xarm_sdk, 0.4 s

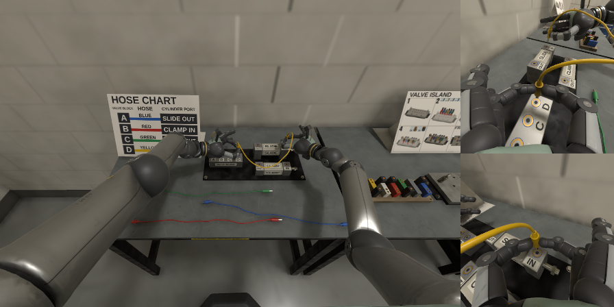R 771 -279 124, 82 46 -34, 50 -87 1, 7, tips 0 -16 129, 23 90 139, 0 9 131, -23 90 138. L 729 -55 111, 31 -90 -31, -94 -33 1, 6, tips 0 15 129, 23 -83 143, 0 -9 130, -23 -82 143. Base. Camera 135 -5 751, 66 -2 -75, -3 -100 0
right.set_servo_cartesian([770.8, -278.9, 123.5, 179.1, -70.0, 30.6])
right.set_gripper_position(49)
right.move_thumb(0.0, -15.6, 128.7)
right.move_index(23.0, 90.2, 138.6)
right.move_middle(0.0, 9.3, 130.6)
right.move_ring(-23.0, 90.3, 138.1)
left.set_servo_cartesian([729.0, -54.7, 111.4, 178.5, -72.1, -69.5])
left.set_gripper_position(43)
left.move_thumb(0.0, 15.0, 128.8)
left.move_index(23.0, -82.8, 143.1)
left.move_middle(0.0, -9.0, 130.3)
left.move_ring(-23.0, -82.2, 143.3)
base.move(0.0, 0.0, 0.0)

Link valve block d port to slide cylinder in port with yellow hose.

right.set_servo_cartesian([771.7, -277.5, 124.2, 179.0, -70.1, 30.7])
right.set_gripper_position(0)
right.move_thumb(0.0, -13.5, 127.6)
right.move_index(23.0, 89.4, 138.3)
right.move_middle(0.0, 5.4, 128.5)
right.move_ring(-23.0, 91.3, 138.0)
left.set_servo_cartesian([729.9, -53.7, 110.4, 178.6, -72.2, -69.7])
left.set_gripper_position(0)
left.move_thumb(0.0, 11.0, 126.8)
left.move_index(23.0, -82.5, 143.2)
left.move_middle(0.0, -5.0, 128.3)
left.move_ring(-23.0, -82.1, 143.3)
